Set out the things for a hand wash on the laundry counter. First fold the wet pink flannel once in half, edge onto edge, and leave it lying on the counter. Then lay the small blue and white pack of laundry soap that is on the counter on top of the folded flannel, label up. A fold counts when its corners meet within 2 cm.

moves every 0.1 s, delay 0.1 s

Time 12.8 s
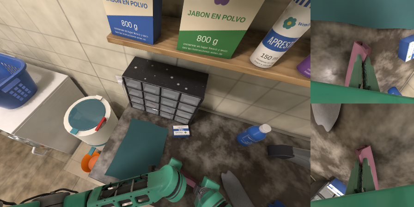C558 R557680247517594530455535418005e514620141 L525680265517594530545465582005e423629229

R495512490510500495500 L494513490510500495500
R494513490510500495500 L494513490509500495500
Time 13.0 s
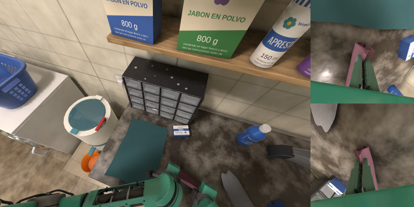C558 R556682246519592535456540419005e512620135 L524682264519592535544460580005e418629229

R494513489509500495500 L494513489508500495500
R494514489508500495500 L494514489508500495500
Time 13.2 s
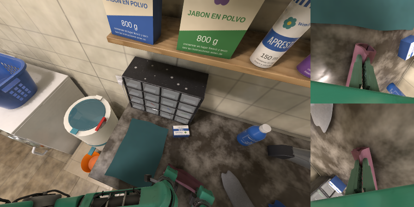C558 R555685244522589541458546422005e510619129 L523685261522589540543454578005e415629229

R495513489508500495500 L494513489508500495500
R495512490508500496500 L494513490508500496500
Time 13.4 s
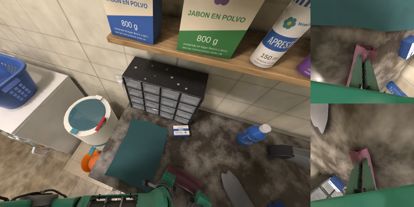C558 R554688241526585547460553426005e509618124 L521688258526585546540447575005e411629230

R496510491507500497510 L495510491507501497510
R497507493503500498509 L496506494504500498509
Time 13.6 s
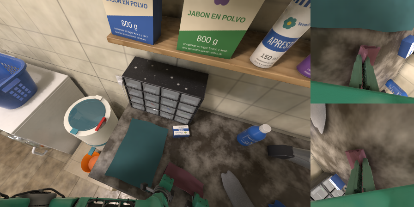C558 R553688240527582550460557428005e508617120 L521689257527583549540444572005e409630231

R497504495501500499523 L496503498501500500523
R500496500 L499496500
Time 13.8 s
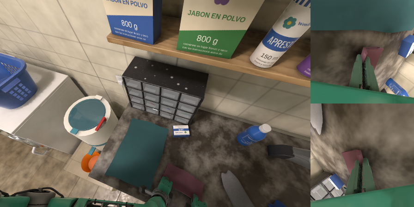C558 R552689239527582551461558428009e508617119 L520690256527582550539443572007e409629232

R500495498 L499494499
hold
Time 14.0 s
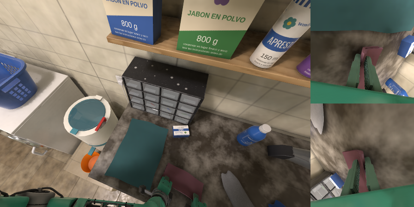C558 R552689239528582551461558428018e508616118 L520689256527582550540443572015e408629232

L500498499
R500500500
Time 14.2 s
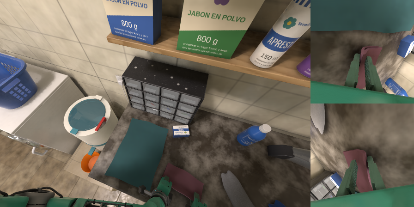C558 R552688238528582551461558428028e508616118 L519688256527582550540443572015e408629232

hold
hold
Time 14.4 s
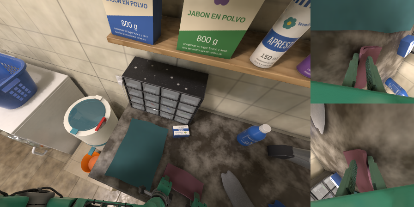C558 R552688238528582551461558428028e508616118 L520688256527582550540443572028e408629232

hold
hold
R497489495 L499496498
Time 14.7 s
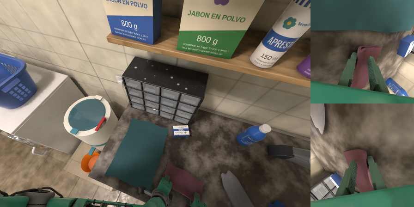C558 R552688238528582551461558428028e508616118 L520688256527582550540443572028e408629232

R495479492499501500503 L498491496
R494473493498502502500e501503491 L497486493e499498501
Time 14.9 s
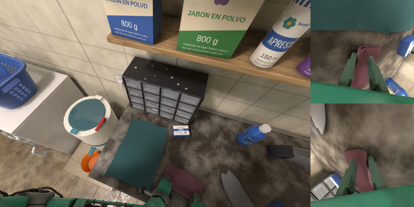C558 R551685237528582551461558428028e508615115 L519687256527582550540443572028e408629232

R494475499496503504511e504508502 L496484493
R496480508492505506500e508517520 L495481495
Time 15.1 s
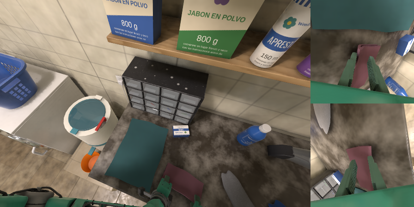C558 R550680236527583549459556428030e508616115 L519684254527582550540443572028e407628233

R498487514489508509514 L494481498500500500507
R499491520487510511500 L494484502498500502500
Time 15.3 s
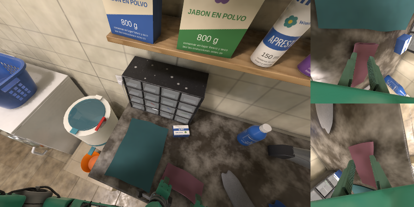C558 R550676237525587543454549426040e511620121 L518679253527582550540443572028e406627233

R499492522486510511512 L493488505494500503516
R499492522486510511500 L493490508492500504500
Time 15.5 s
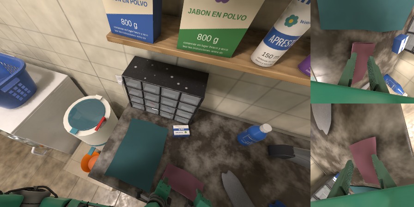C558 R549674242520593530443536426052e513623132 L516676254526584547541446574036e405626232

R498492522487510511511 L493492511492500505517
R497493521487509511500 L493492513491500505500
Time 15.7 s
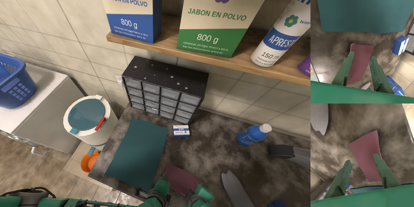C558 R549673246516596523437527427057e516624143 L515674255524587543542450576047e406626231

R497493522487509511511 L493492514491500505510
R497493524488510510500 L492492515491500505500
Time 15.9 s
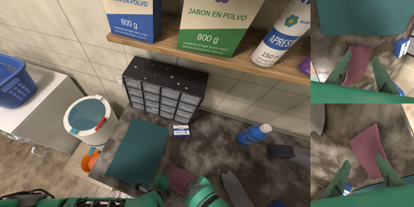C558 R548671250509599513431516429064e519624154 L513673258521590538544457579054e406625229

R497494527491511509510 L491492514491500505512
R497496535498513507500 L492492514491500505500
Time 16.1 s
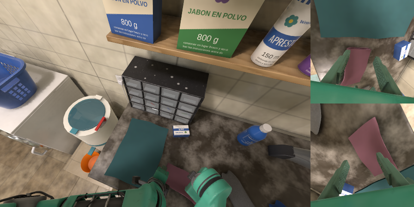C558 R548670257502600503424504435075e522622164 L511671262517594530545465582065e408625227

R497498543504515505508 L492491514491500505513
R496501549508517504500 L492491514491500505500
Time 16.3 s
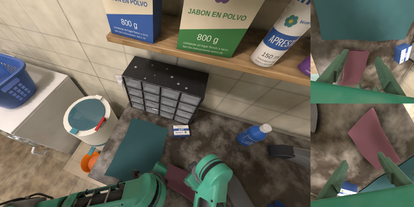C558 R547669263499600504419502441079e524622172 L510670264515595526546470583071e411624226

R496502551509517504508 L492491514491500505512
R496503551510517504500 L492492514491500505500
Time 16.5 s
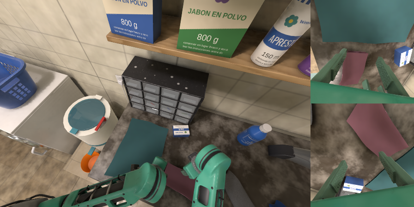C558 R546670273497600509413502451085e525622178 L508668266511597520547477585079e414624225

R496503551510517503508 L492491514492499505511
R496504551510517503500 L492491513492499505500
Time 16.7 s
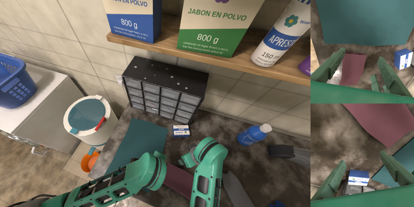C558 R546670283496599516408502462091e526622184 L507666269508599514548484586087e417623225

R496503551510517503507 L493492512492500505508
R497502549510517503500 L494493511493500504500
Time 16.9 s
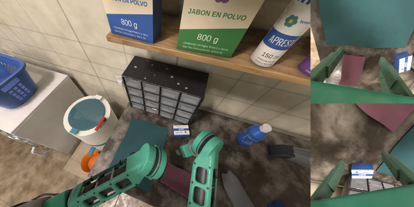C558 R545671295496597523403502476100e527622189 L505664272504600507548492587098e420622226

R497502546509516503503 L495494509495500503500
R497502536507512502500 L496496506496500502500
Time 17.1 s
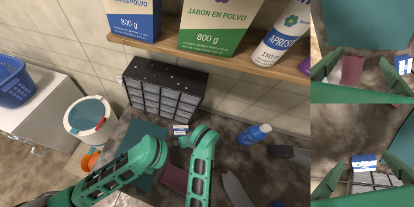C558 R544671303497596528401501485103e527620194 L504663274502600503548496588098e423621227

R498502526506508501500 L497497504497500502500
R499501513504504501500
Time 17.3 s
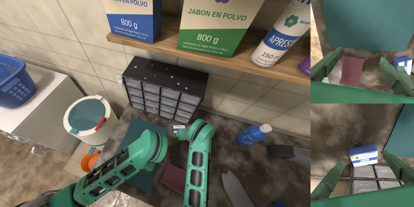C558 R544671311498594533400500494103e527619197 L503662275501600500548499588098e424620228

L499500501500500501503
R500501500 L500500500
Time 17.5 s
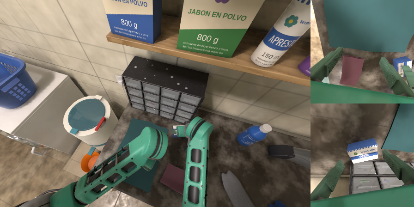C558 R544672312498594534400500495103e527619198 L503662275500600500548500588098e424620228

L500500500500500500500
hold
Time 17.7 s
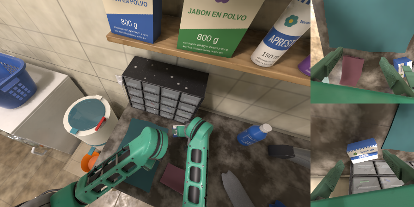C558 R544672312498594534400500495103e527620197 L503662275500600500548500588101e424620228

L500500500
hold
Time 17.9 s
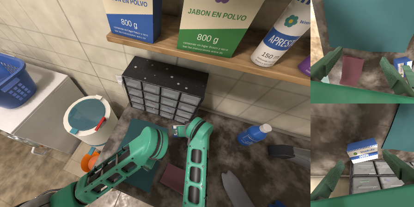C558 R544672312498594534400500495103e527620197 L503662275500600500548500588101e424620228

hold
R499510504500502500500
R498520508500503500500
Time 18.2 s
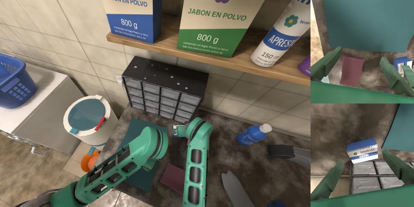C558 R544672312498594534400500495103e527620198 L503662275500600500548500588101e424620228

R498526510
R499526510
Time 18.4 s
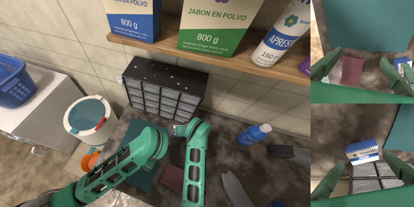C558 R543677314499594534400500498103e527620199 L503662275500600500548500588101e424620228

R499524508
R500520507
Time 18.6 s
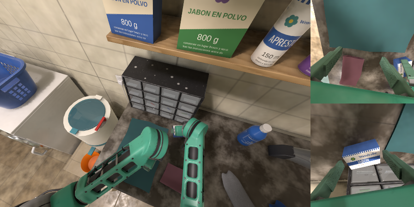C558 R543683316499594534400500498103e527619201 L503662275500600500548500588101e424620228

R500511504
hold
